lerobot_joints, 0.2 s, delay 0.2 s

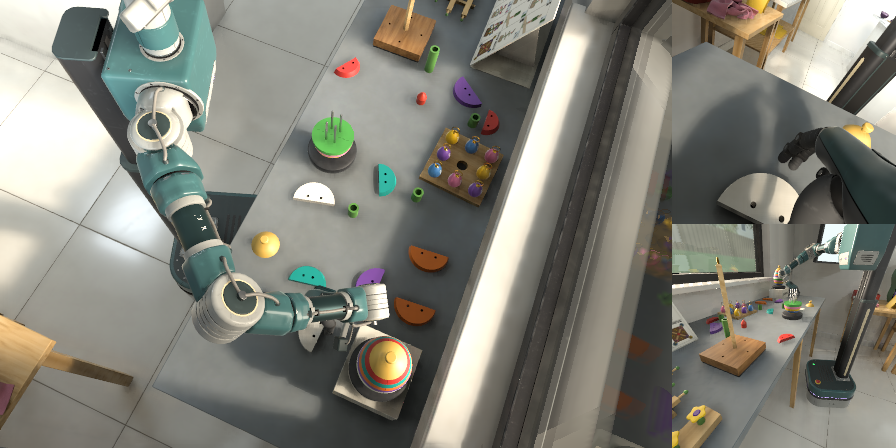R joints 89 64 -124 85 108 -92 -137, 357 -413 844, -10 -22 -97, -92 39 1, 68, tips 15 5 124, 24 88 126, 7 88 125, -10 40 66, -21 39 59. Torso joints 727. Base. Camera 384 -652 2061, 1 38 -93, 100 6 4
{"j1.pos": 88.6, "j2.pos": 64.4, "j3.pos": -123.7, "j4.pos": 84.8, "j5.pos": 108.5, "j6.pos": -91.9, "j7.pos": -137.4, "grip.pos": 71, "thumb_x.pos": 14.9, "thumb_y.pos": 5.4, "thumb_z.pos": 124.2, "index_x.pos": 23.8, "index_y.pos": 88.4, "index_z.pos": 125.5, "middle_x.pos": 6.6, "middle_y.pos": 88.4, "middle_z.pos": 125.2, "ring_x.pos": -10.3, "ring_y.pos": 40.2, "ring_z.pos": 66.0, "little_x.pos": -21.0, "little_y.pos": 39.0, "little_z.pos": 59.4, "t1.pos": 727.1, "forward.pos": 0.0, "left.pos": 0.0, "turn_left.pos": 0.0}

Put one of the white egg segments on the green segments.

{"j1.pos": 87.2, "j2.pos": 63.5, "j3.pos": -123.6, "j4.pos": 83.8, "j5.pos": 108.4, "j6.pos": -90.9, "j7.pos": -138.0, "grip.pos": 71, "thumb_x.pos": 15.0, "thumb_y.pos": 5.0, "thumb_z.pos": 124.2, "index_x.pos": 23.8, "index_y.pos": 88.6, "index_z.pos": 124.8, "middle_x.pos": 6.6, "middle_y.pos": 88.6, "middle_z.pos": 125.2, "ring_x.pos": -10.3, "ring_y.pos": 40.2, "ring_z.pos": 66.1, "little_x.pos": -21.0, "little_y.pos": 38.9, "little_z.pos": 59.1, "t1.pos": 727.1, "forward.pos": 0.0, "left.pos": 0.0, "turn_left.pos": 0.0}
